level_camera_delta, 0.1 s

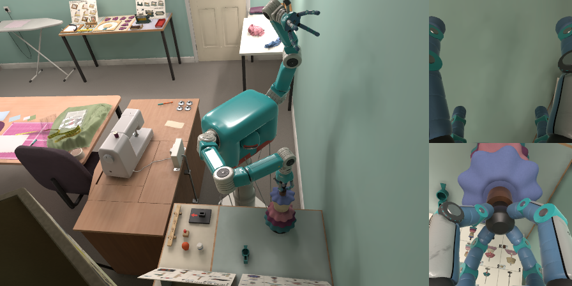R 216 1198 872, 0 100 -1, 81 -1 -59, 22, tips 0 -18 122, 18 0 122, 0 17 122, -17 0 123. L 308 527 1118, 51 13 -85, -73 -46 -51, 126, tips 0 73 123, 73 0 123, 0 -73 123, -73 0 123. Base. Camera 2326, -8 70 71, 99 11 0

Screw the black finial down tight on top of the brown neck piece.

R500502500501496501485t500523487i468498478m500470479r533498478 L501500499 B500500500
